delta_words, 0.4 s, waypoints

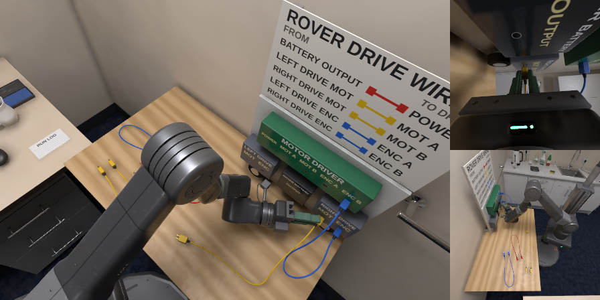R 295 733 239, 99 0 -12, 0 -100 0, 12. Camera 843, 5 84 53, 100 -6 0

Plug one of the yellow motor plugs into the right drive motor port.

R right 6 up 1 away 6 tipaway 0 close 12
